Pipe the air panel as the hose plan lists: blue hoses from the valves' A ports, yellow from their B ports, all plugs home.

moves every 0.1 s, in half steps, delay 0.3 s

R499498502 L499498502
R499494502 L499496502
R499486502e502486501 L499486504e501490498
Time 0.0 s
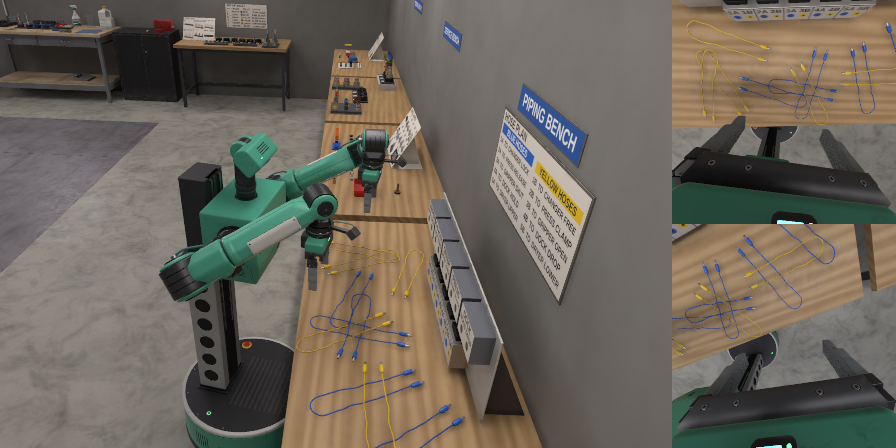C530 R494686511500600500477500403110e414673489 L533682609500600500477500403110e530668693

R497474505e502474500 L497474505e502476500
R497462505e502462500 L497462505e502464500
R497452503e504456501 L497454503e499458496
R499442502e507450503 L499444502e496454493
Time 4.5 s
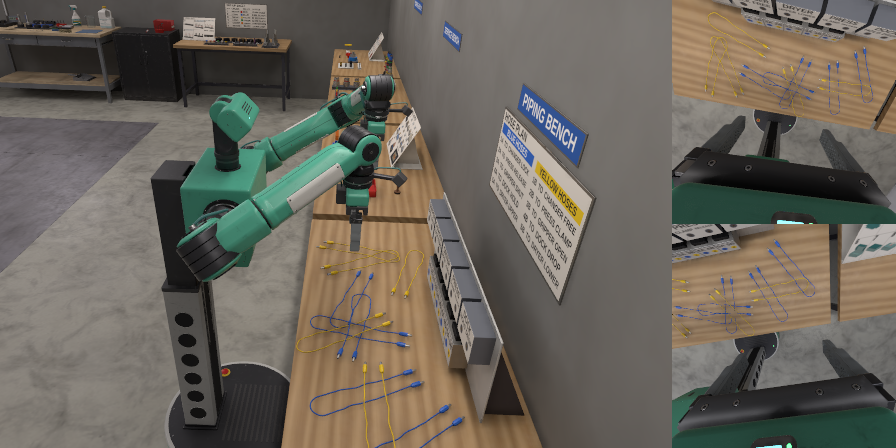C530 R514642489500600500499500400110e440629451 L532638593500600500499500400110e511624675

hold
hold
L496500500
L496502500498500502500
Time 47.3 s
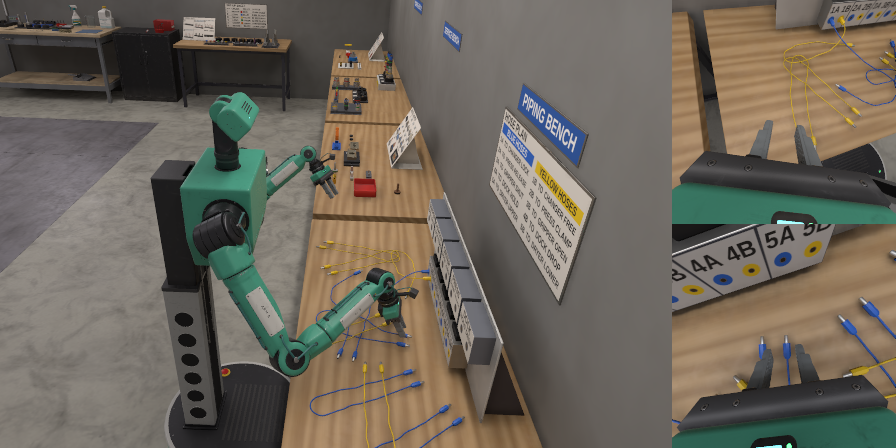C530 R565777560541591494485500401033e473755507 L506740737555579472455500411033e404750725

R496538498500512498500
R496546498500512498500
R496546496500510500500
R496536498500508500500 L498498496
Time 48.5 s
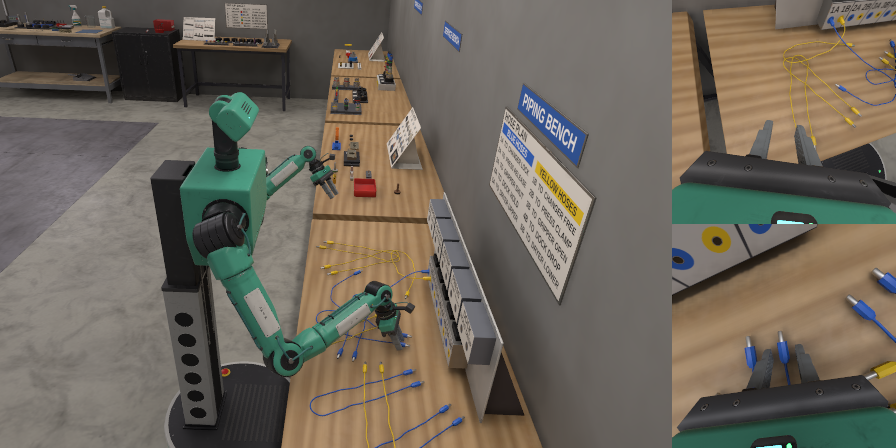C530 R564791560541591489474500403033e469759511 L506740737555579472455500411033e404750725

R498500498500500500500
hold
R498492498
R496476498
R492454500
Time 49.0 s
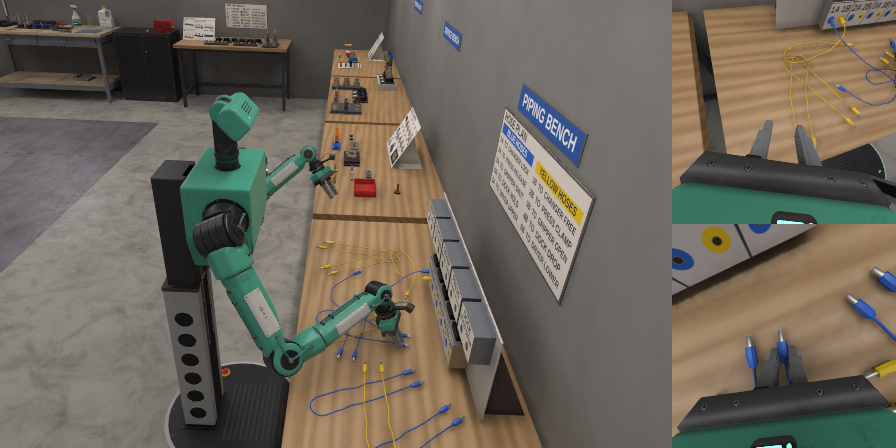C530 R564791560541591489474500404014e469759511 L506740737555579472455500411033e404750725

R488436502
R494420512500496500500e528482498
R504408526500488500500
R525424546500478500500
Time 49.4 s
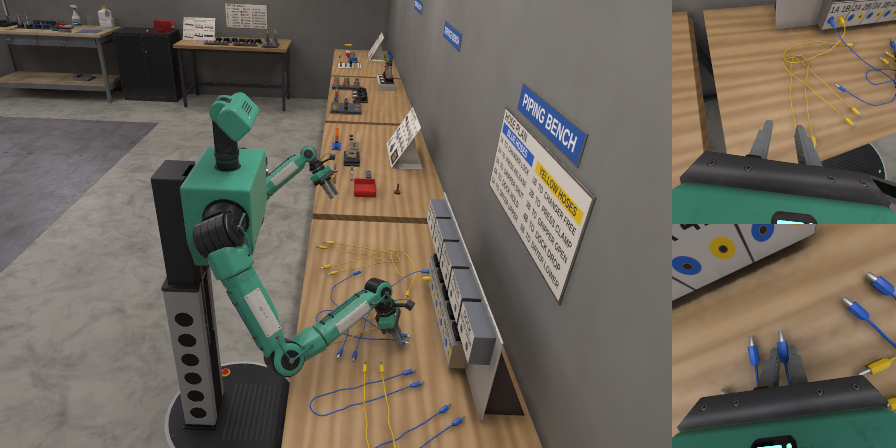C530 R563785560541591489474500404014e470758510 L506740737555579472455500411033e404750725

R547466567500468500500
R565506563500470500500
R573526539502480500500
R568532513
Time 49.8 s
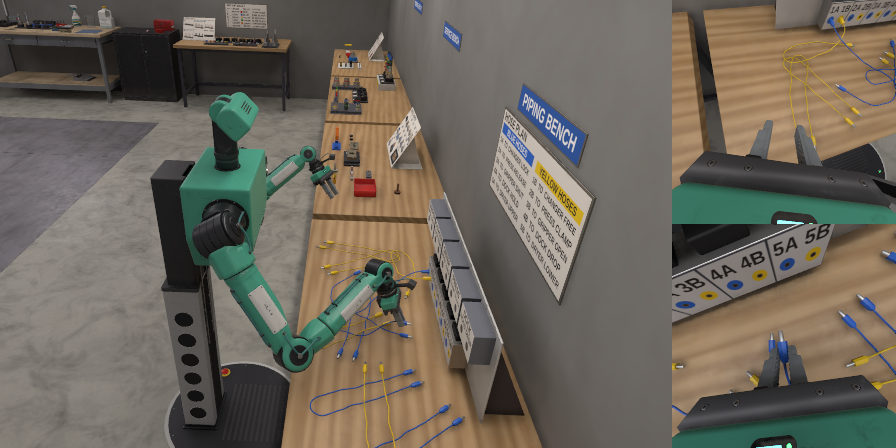C530 R566769568542590494485500401014e480753514 L506740737555579472455500411033e404750725

R558528497
R546520495500500498500
R534514495
R522508498
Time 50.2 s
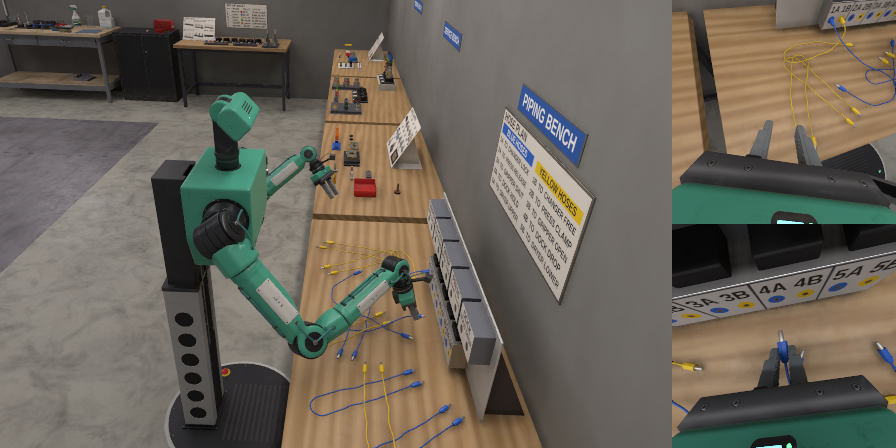C530 R582775575542591499497500400014e488749521 L506740737555579472455500411033e404750725

hold
hold
R498498496
hold
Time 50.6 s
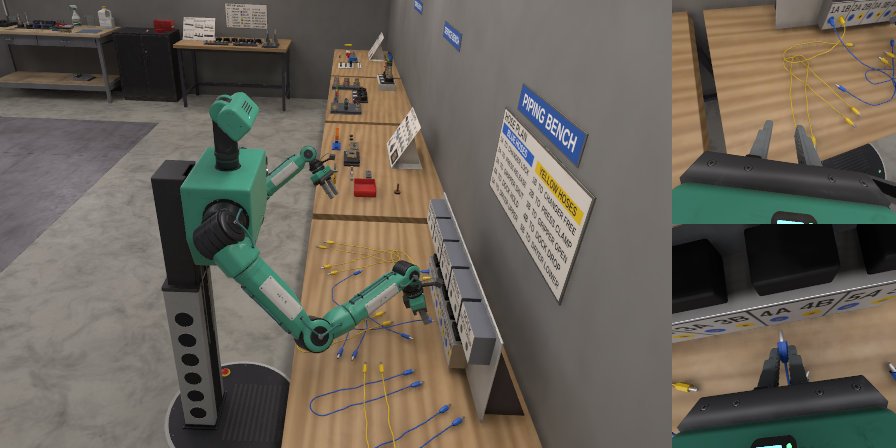C530 R588778575542591499497500400014e490747523 L506740737555579472455500411033e404750725

hold
hold
R500500498
R504502498
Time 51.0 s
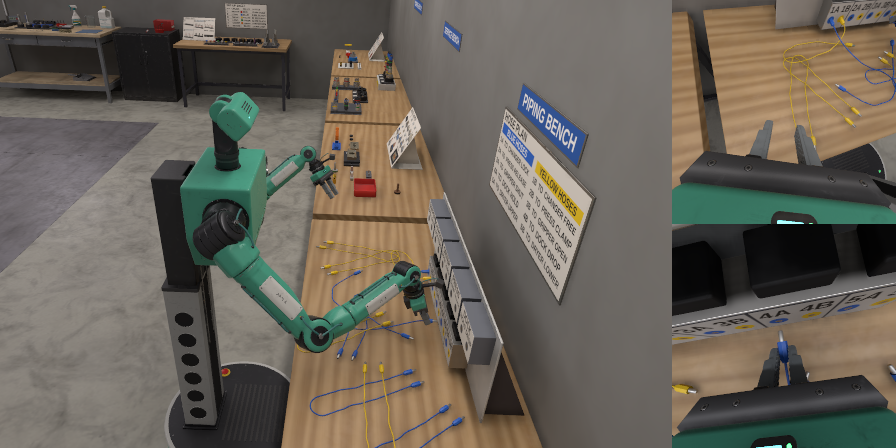C530 R588778575542591499497500400014e490747523 L506740737555579472455500411033e404750725

R508500498
R508498498
R508496498
R508498498
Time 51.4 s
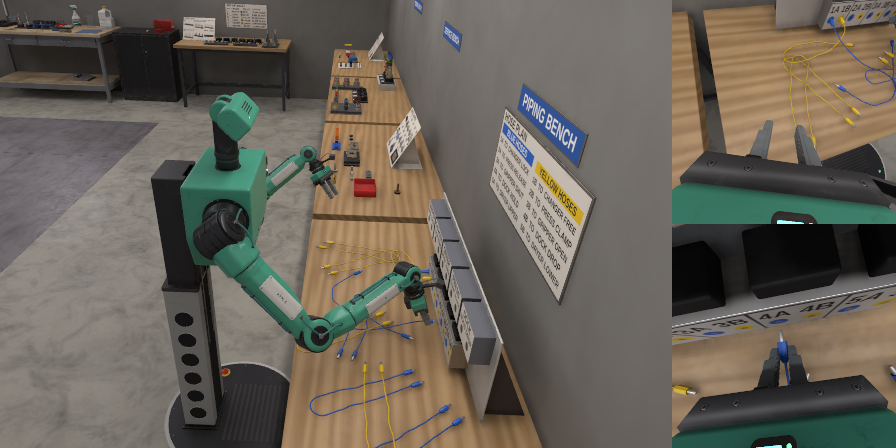C530 R588778575542591499497500400014e490747523 L506740737555579472455500411033e404750725

R510498498
R510498498
R510498498
R508498498
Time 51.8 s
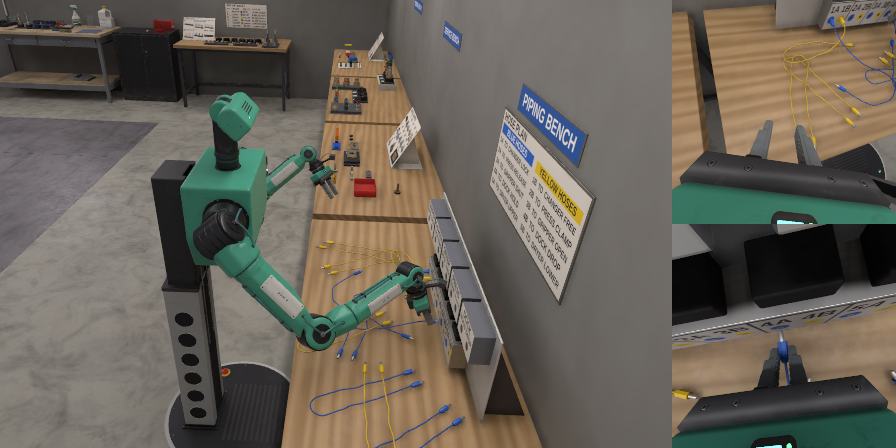C530 R591778575542591499497500400014e492745524 L506740737555579472455500411033e404750725

R508498498
R510498498
R514498498
R514498498
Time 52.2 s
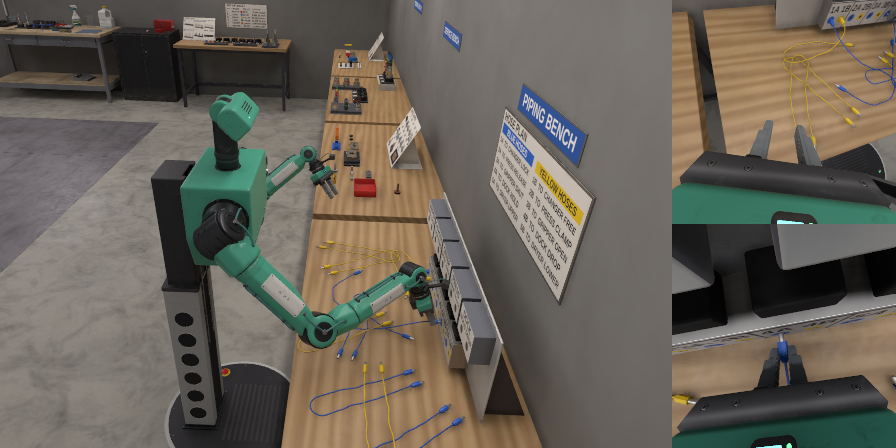C530 R593778575542591499497500400014e493744525 L506740737555579472455500411033e404750725

R514498498
R516498498
R518498498
R516498498
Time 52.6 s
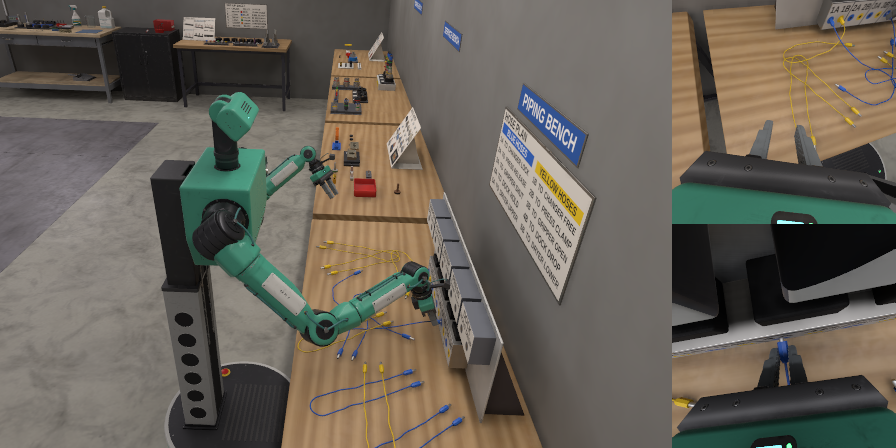C530 R594778575541591499497500400014e494743526 L506740737555579472455500411033e404750725

R500498498500500498500
hold
hold
hold
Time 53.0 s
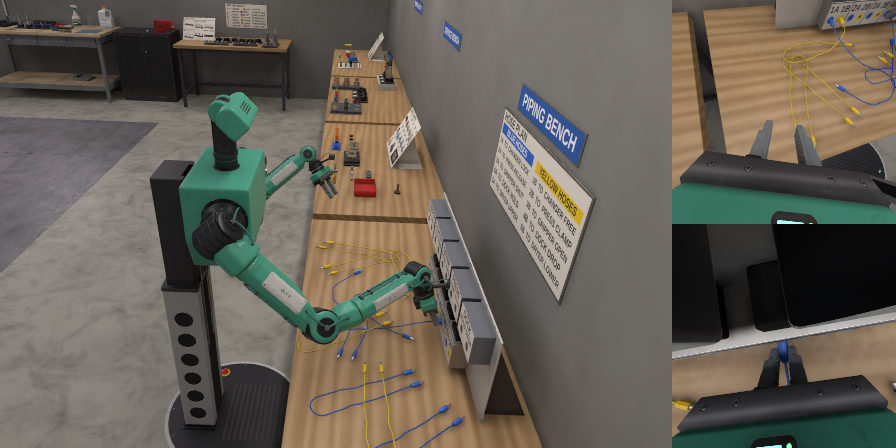C530 R595778575541591499497500400014e495743527 L505740737555579472455500411033e404750725

hold
hold
hold
R498498498500500500500
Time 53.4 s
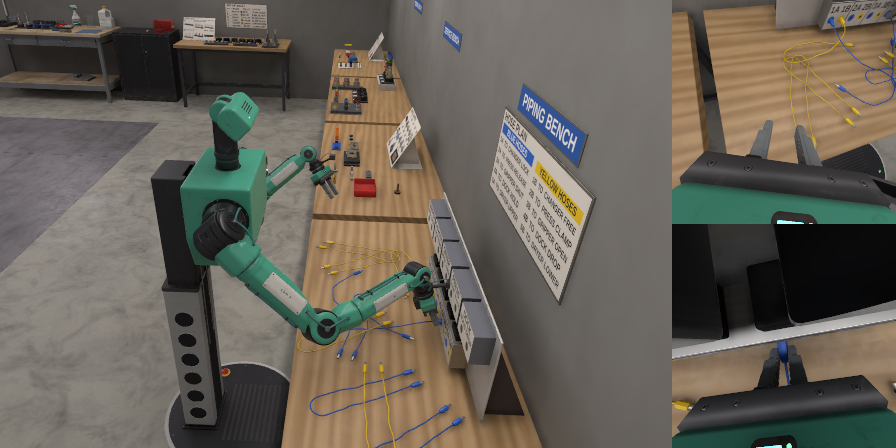C530 R595778575541591498497500400014e495743527 L506740737555579472455500411033e404750725

hold
hold
hold
R498498498500500500519
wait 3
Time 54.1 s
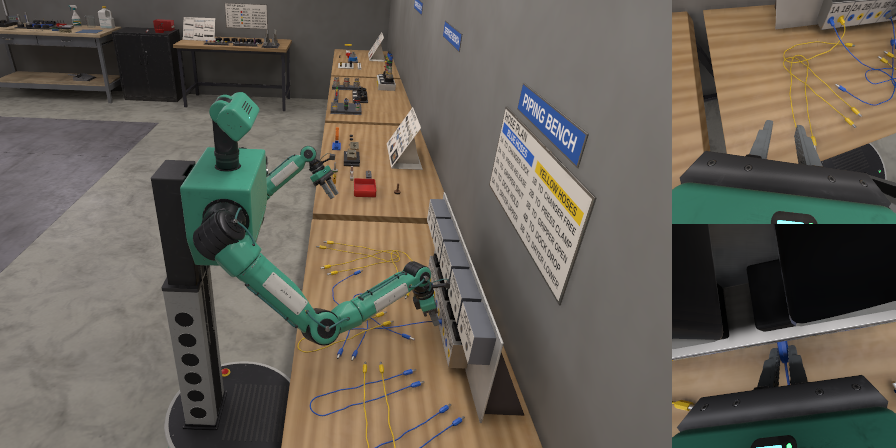C530 R595778575541591498497499400028e495743527 L506740737555579472455500411033e404750725

R494496498
R482488498502500496500
R466476499
R448466501500498498500
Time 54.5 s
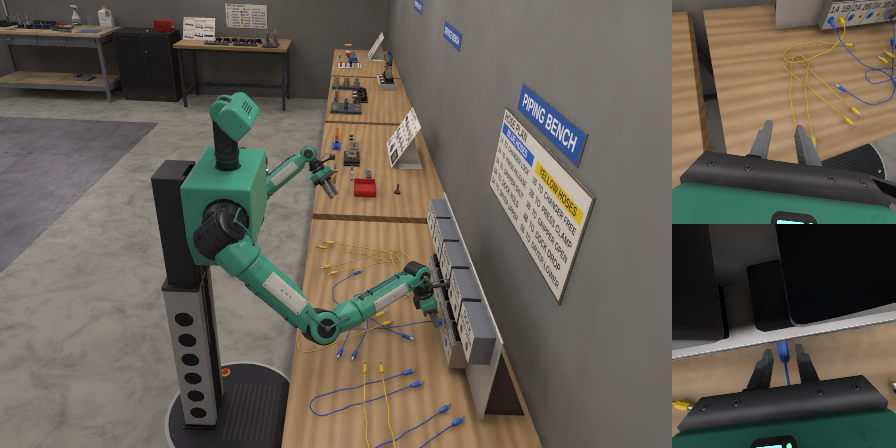C530 R595778575541591498497499400033e495743526 L506740737555579472455500411033e404750725

R432460511500492500500
R414462527500482502500
R403464548500470502500
R399478562500458500500
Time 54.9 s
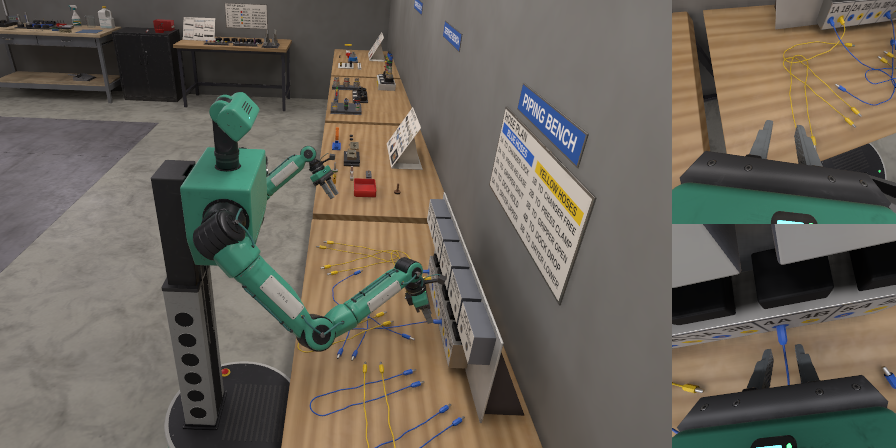C530 R585772576543590500499500400033e490747522 L506740737555579472455500411033e404750725

R401494570500452500500
R411510566500456502500e478514488
R425522555500464502500
R443532541500472500500
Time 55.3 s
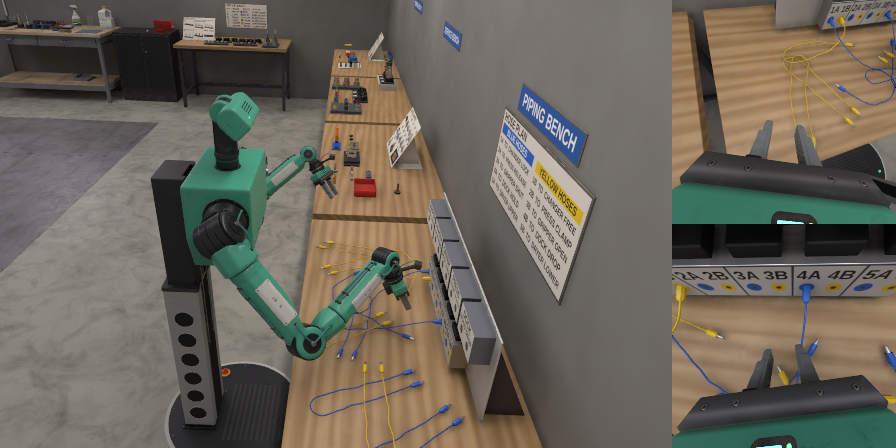C530 R565767588542590511527500404033e483752518 L506740737555579472455500411033e404750725

R458536529500478500500
R472532516500486500500
R484526508
R492514502502498502500
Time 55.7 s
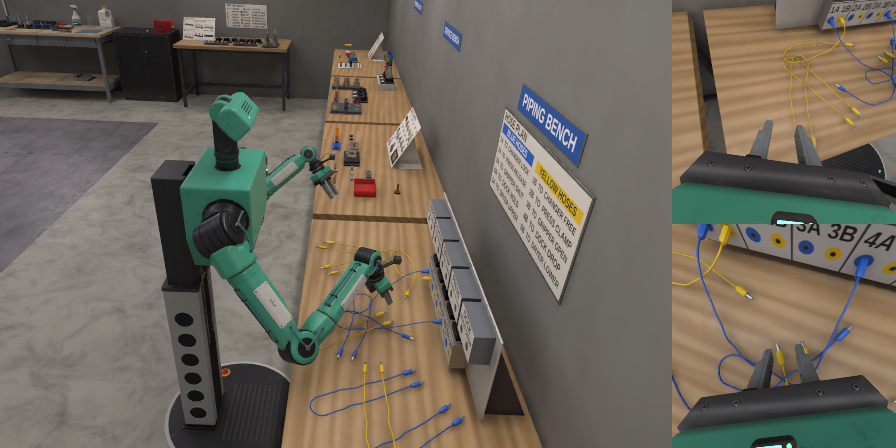C530 R552773597538590519547499412033e478755516 L506740737555579472455500411033e404750725

hold
R498498498500498500500
hold
hold
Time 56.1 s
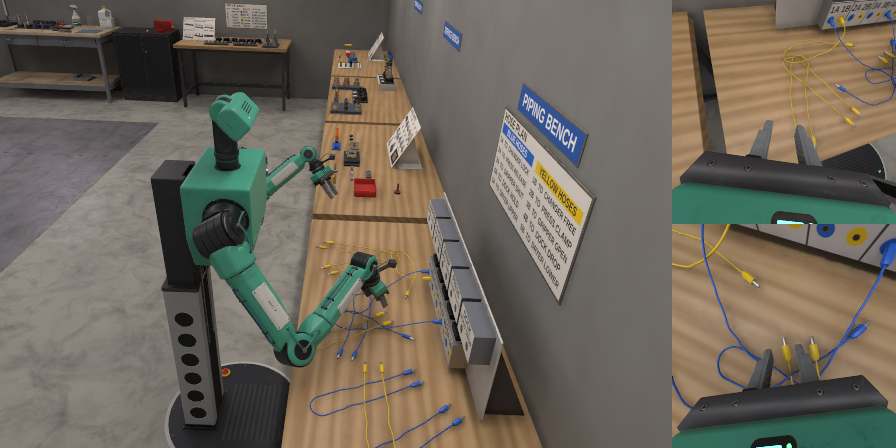C530 R550777598536591521549500413033e476756516 L506740737555579472455500411033e404750725

R498510498
R496524496500498500500
R494538494500496500500
R494544494500496500500
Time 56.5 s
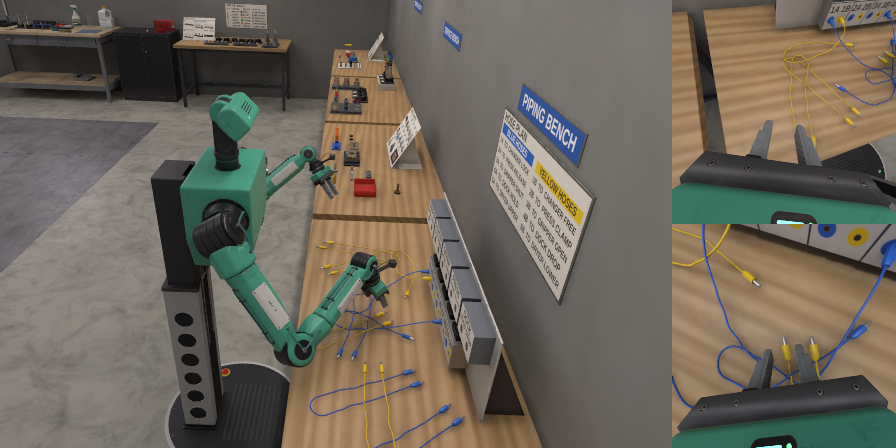C530 R550778598537591521550500413033e476756516 L506740737555579472455500411033e404750725

R494544496
R494536498500498498500
R494528498
R496520498
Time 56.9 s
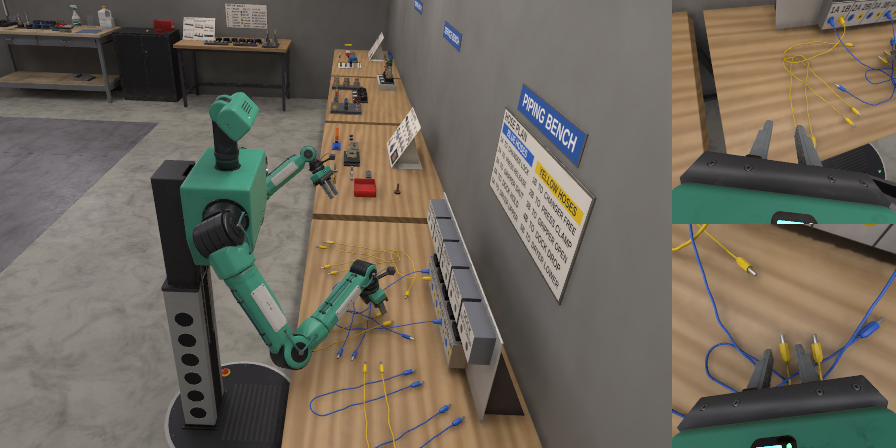C530 R549786598536591522552500415033e473758515 L506740737555579472455500411033e404750725

hold
hold
hold
hold
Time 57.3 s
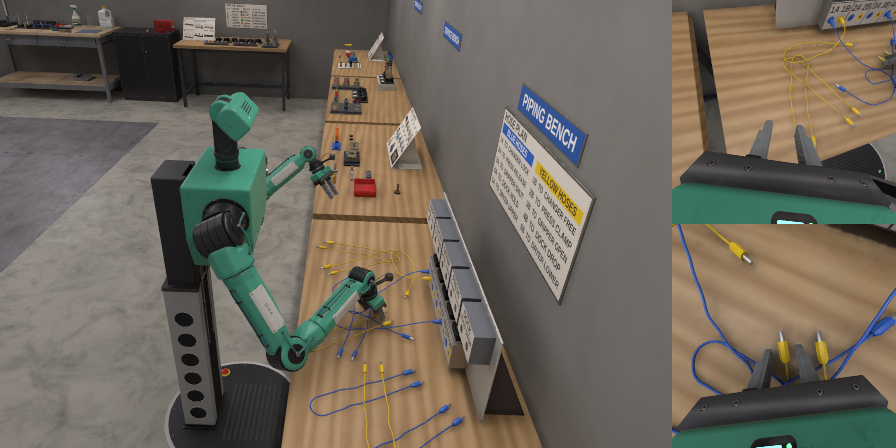C530 R549791598536591522553500415033e471759514 L506740737555579472455500411033e404750725

R498500498500500500467
hold
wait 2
R500496496
R498484496
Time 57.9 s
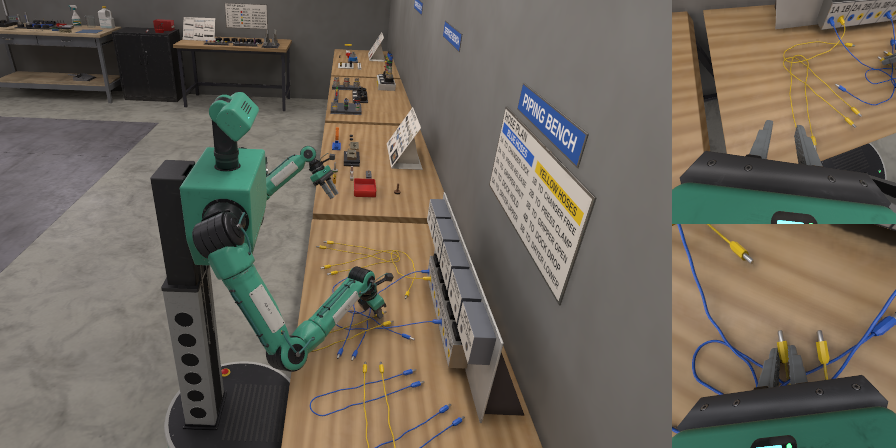C530 R549791598536591522553500415013e471759514 L506740737555579472455500411033e404750725

R494464496
R492442496
R496424492502504500500
R514412486502516500500
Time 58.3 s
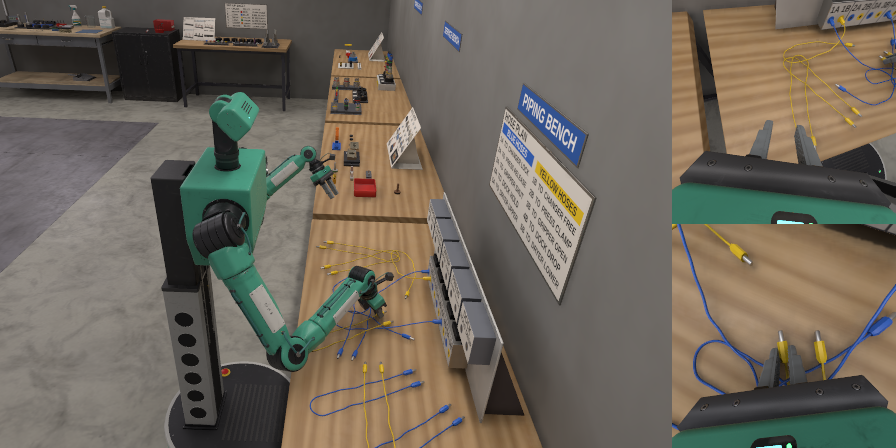C530 R548788597536591522553499415013e472758514 L506740737555579472455500411033e404750725

R536412479500532500500
R558438477500544500500
R570472475500552500500
R578498473500554500500
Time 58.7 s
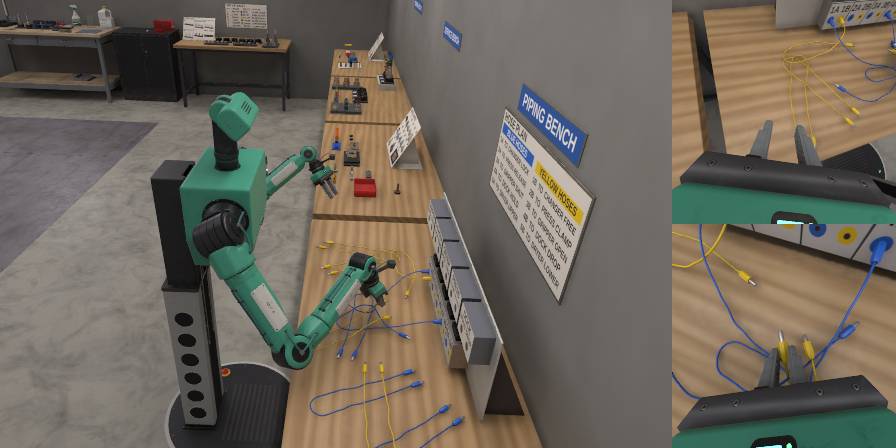C530 R552771595539590518542500409013e477755516 L506740737555579472455500411033e404750725

R580514475500550500500
R582528481500534500500e533480535
R580534487498518498500e534476525
R572530489500508498500
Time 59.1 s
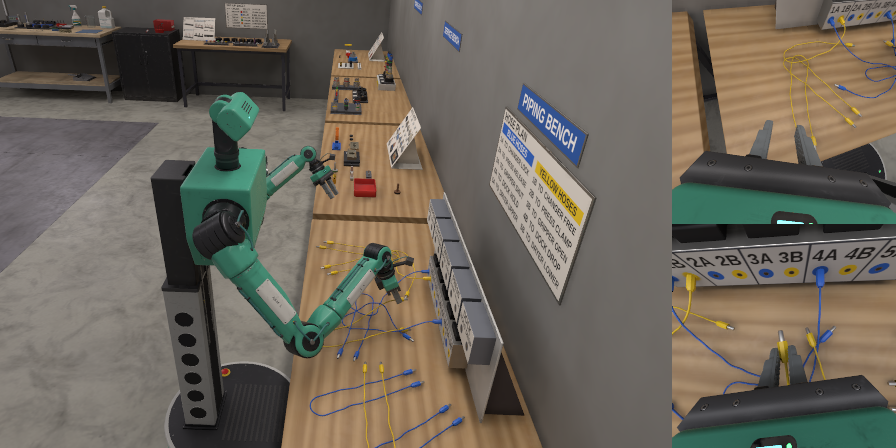C530 R568769590542591503506501400013e484752526 L506740737555579472455500411033e404750725

R558524493
R544516495
R530512497
R514504500
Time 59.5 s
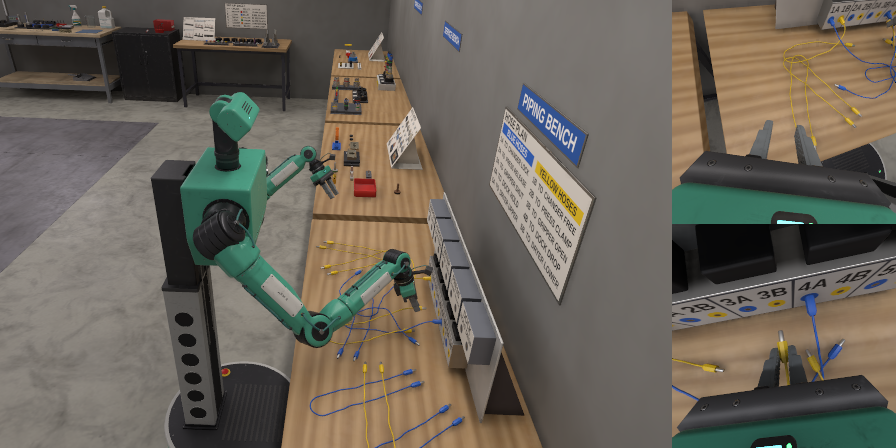C530 R585776588542591499497500400013e490748531 L506740737555579472455500411033e404750725

hold
R498500498
hold
hold
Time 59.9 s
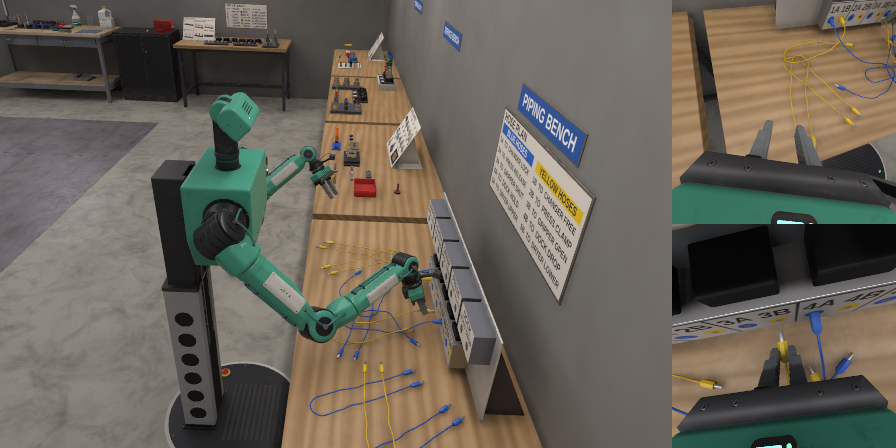C530 R588777588542591499497500400013e492746532 L506740737555579472455500411033e404750725

hold
R500498498
R504498498
R508498498
R508498498
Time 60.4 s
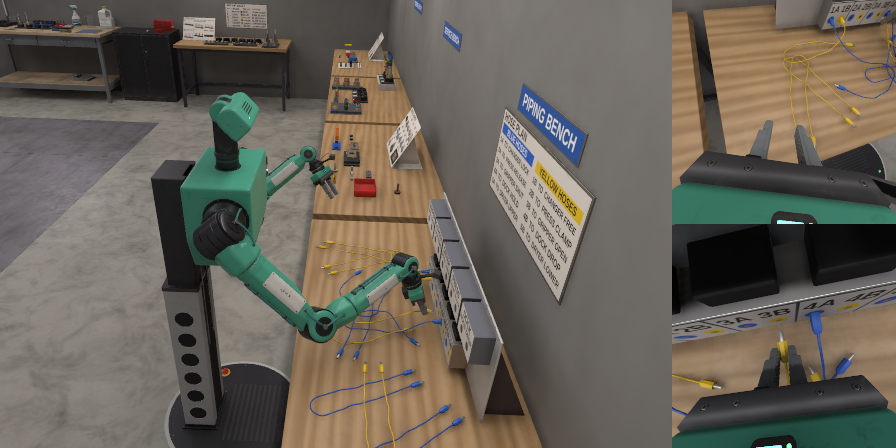C530 R588778588542591499497500400013e492746532 L506740737555579472455500411033e404750725

R508498498
R510498498
R510496498
R510496498
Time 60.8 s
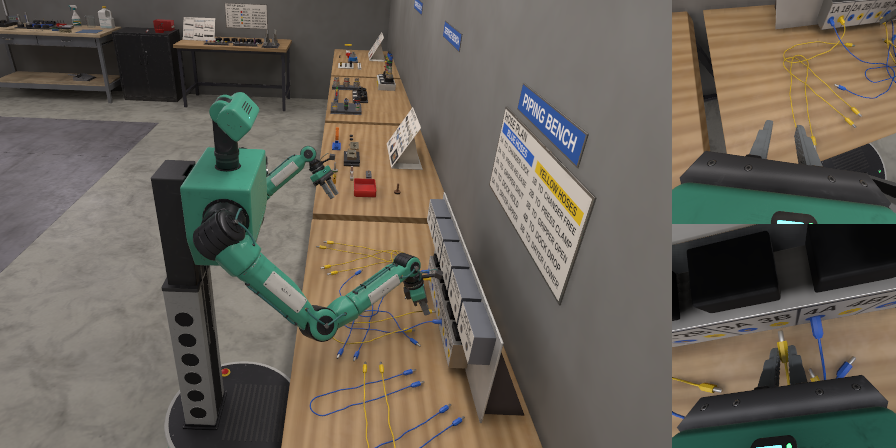C530 R590778588542591499497500400013e493745533 L506740737555579472455500411033e404750725

R508498498
R508498498
R510498498
R510496498
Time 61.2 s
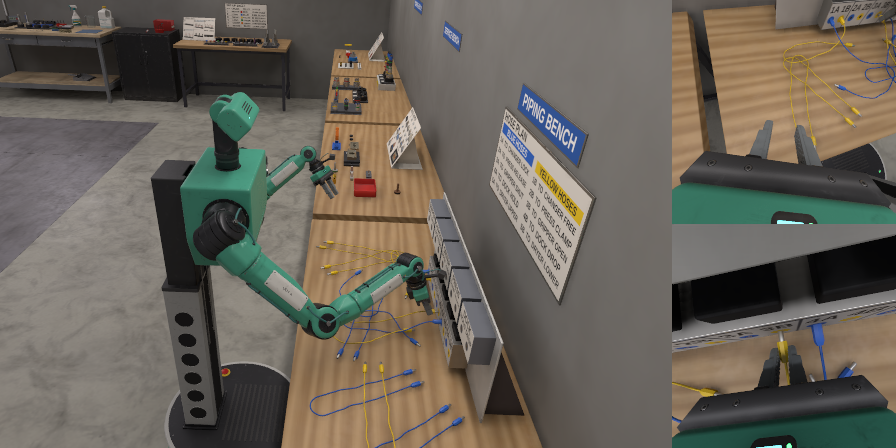C530 R592778588542591499497500400013e495744534 L506740737555579472455500411033e404750725

R512496498
R514496498
R512496498
R516496498
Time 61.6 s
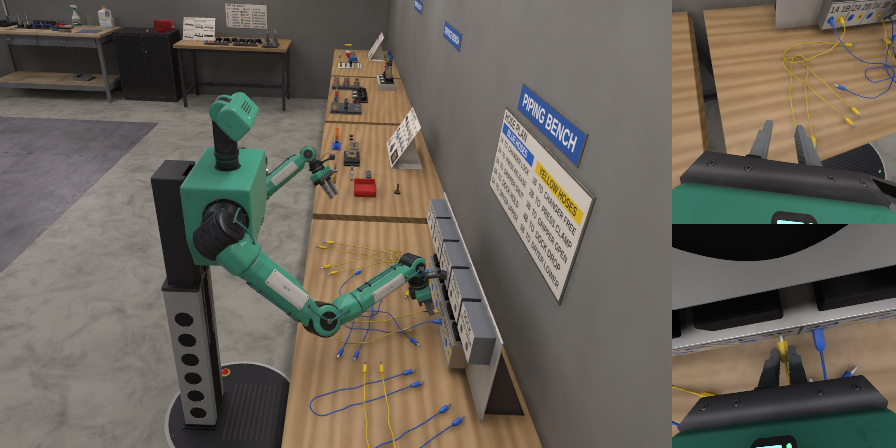C530 R594778588542591499497500400013e496743535 L506740737555579472455500411033e404750725

R518496498
R518496498
R500498498500500500500
R500498498500500496500
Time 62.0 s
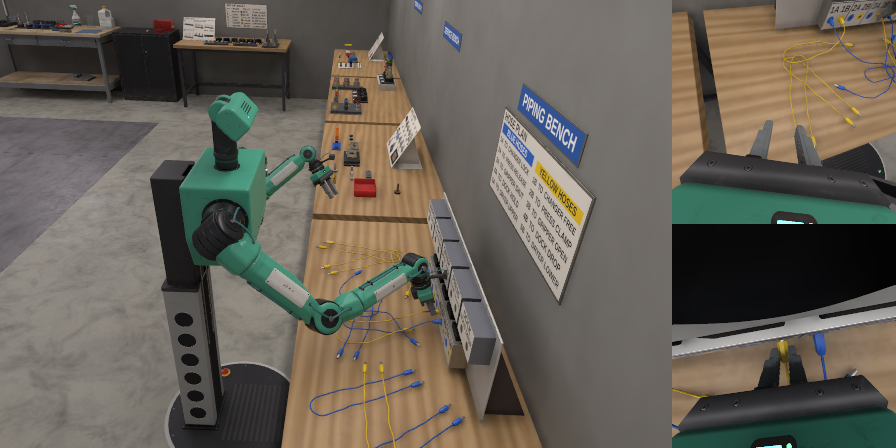C530 R596778588541591499497500400013e497741536 L506740737555579472455500411033e404750725

hold
hold
hold
hold
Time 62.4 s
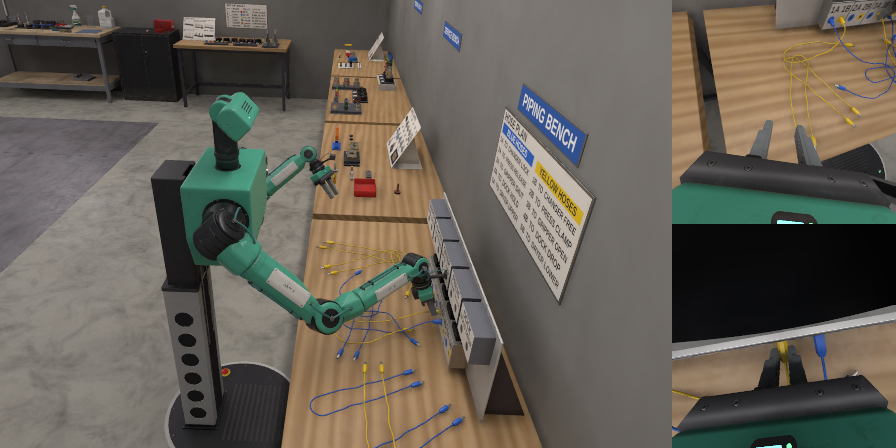C530 R596778588541591499497500400013e497742536 L506740737555579472455500411033e405750725

R498498498500500500500
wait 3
R498498498500500500520
hold
hold
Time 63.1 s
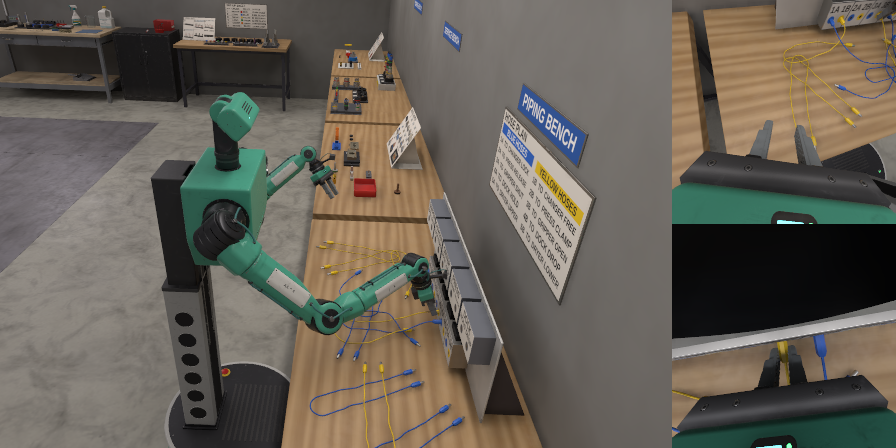C530 R596778588541591499497500400013e497742536 L506740737555579472455500411033e404750725

hold
hold
R488492498502500498500 L502500488500498500500
R474482498 L510502472
R456470497500500498500 L517506452502494502500
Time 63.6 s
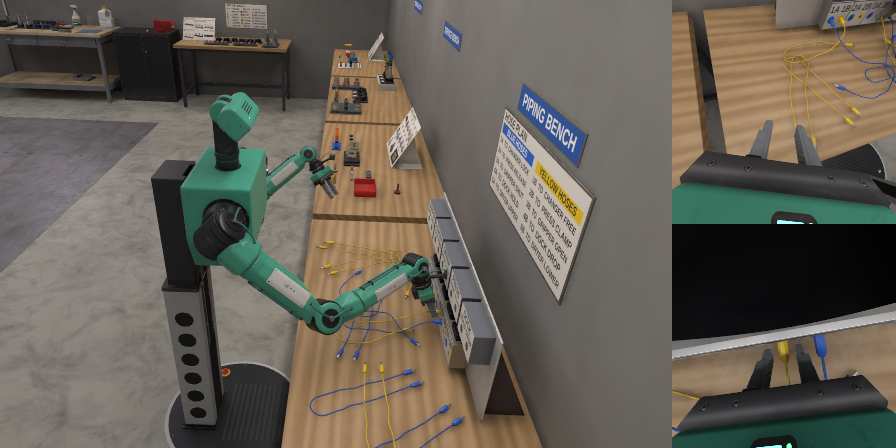C530 R596778588541591498497500400033e497742536 L506740737555579472455500411033e404750725

R440458495 L525510434502492504500
R427458471500496498500 L533514415502490504500
R423460439500494498500 L538516401502488504500e534520481
R424468413500492496500 L542518389502486504500e546524477
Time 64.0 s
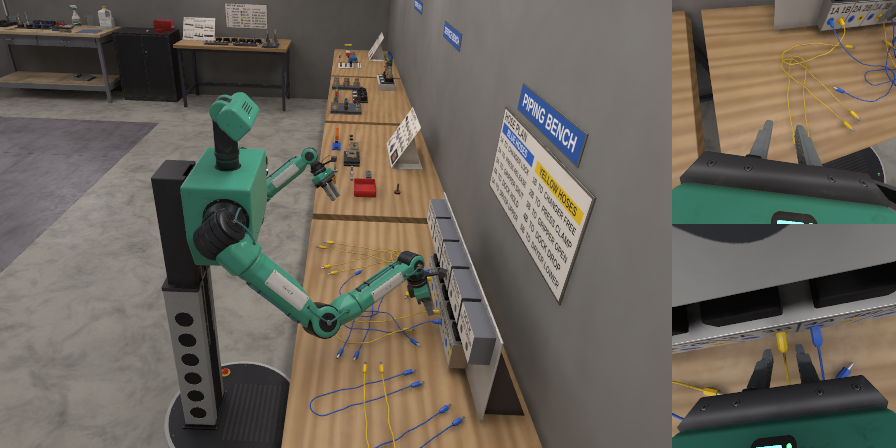C530 R589773588543590499497500400033e493746532 L509742730555580475458500409033e406752724

R426474399500490496500 L544518383502486504500e558524477
R428478393500488496500 L544518385502486504500e566526475
R432476393500488496500 L544520387500486506500e573526467
R432476393500488496500 L544520387500486506500e579526455
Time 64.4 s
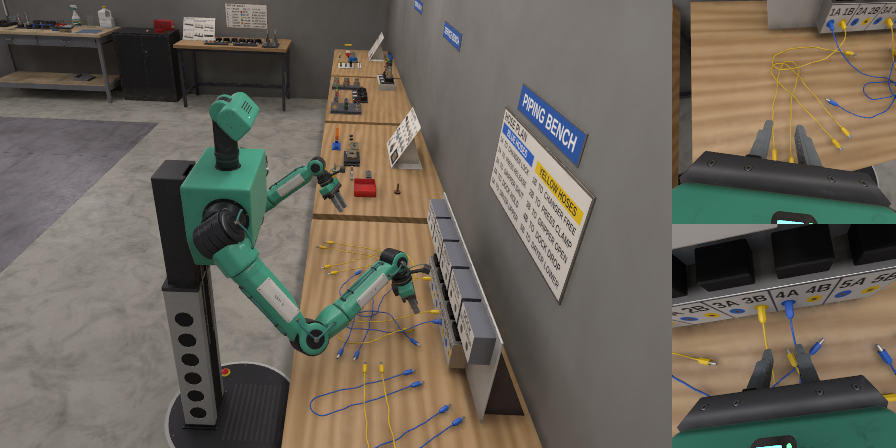C530 R572765571545589502503500400033e482751514 L520747706554582482468500405033e415756719

R430476393500490496500 L544520385502486504500e583528445
R430476393502490494500 L544522383502486504500e583528435
R428476393502490494500 L544522383500486506500e583526425
R428474395500488496500 L544520385500486506500e579520417
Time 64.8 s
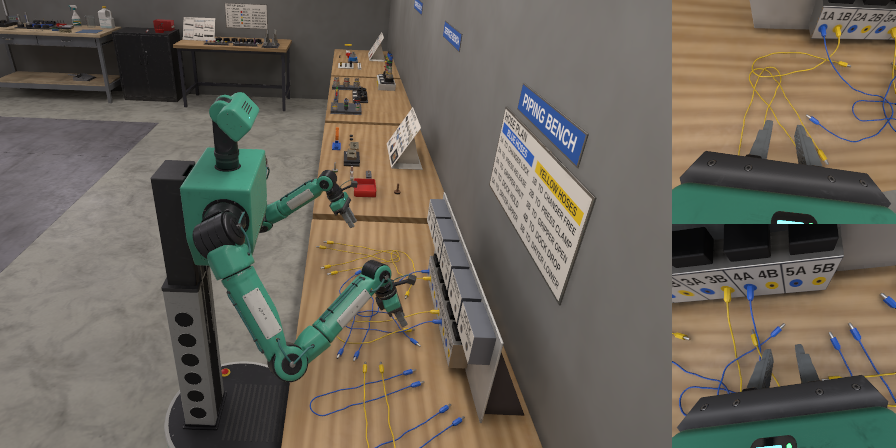C530 R559761552548588505511500401033e466751491 L529751685553584488477500403033e431762710

R428474397500488496500 L544520387500486506500
R430476397502488496500 L544520387500486506500
R430476395502490496500 L544518385500486504500
R432476399500490494500 L542516387500486504500
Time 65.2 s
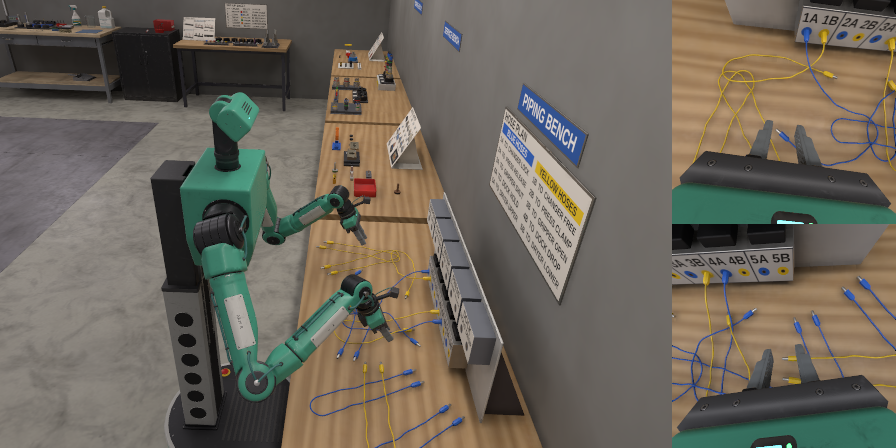C530 R545756529551586510519500402033e446743470 L539756660550586494488500401033e448767694

R434476407500490494500e385432450 L540516393500488504500
R436476411500490496500e388470486 L540514397498488504500
R434476407500490496500e388490508 L544514397498486506500
R432476403502490496500e392498520 L546514393498486506500
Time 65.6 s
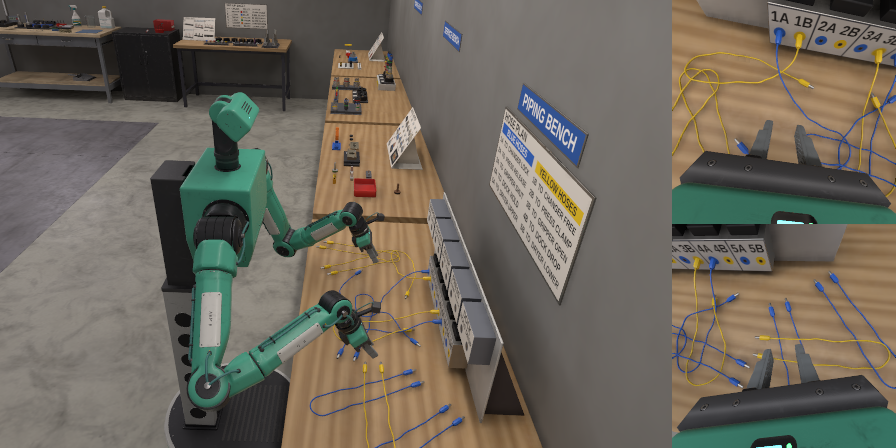C530 R531751507553583515527500404033e420726453 L549760636547588500499501400033e461767674

R432476401502490496500e404506528 L544514387498486504500
R434478403500492496500 L542514385498486504500
R440480411500492496500 L542514389498486504500
R449484425502492496500 L540516397498488504500e547452427
